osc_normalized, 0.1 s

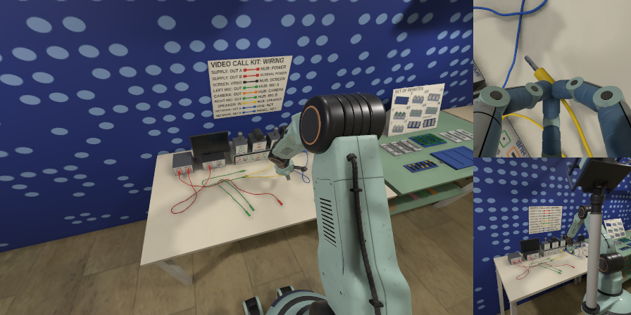R 517 -200 90, 22 -45 -86, -31 81 -50, 0, tips 0 -8 144, 7 4 143, -8 3 143. Base. Head -14 44. Camera 52 190 731, 70 -17 -69, -24 -97 0

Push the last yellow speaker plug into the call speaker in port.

[0.051, -0.072, -0.001, -0.004, -0.009, 0.198, 1.00, 0.000, 0.000, 0.000, 0.000, 0.000, 0.000, 0.000, 0.000, 0.000, 0.000, 0.000, 0.000, 0.000, 0.000]
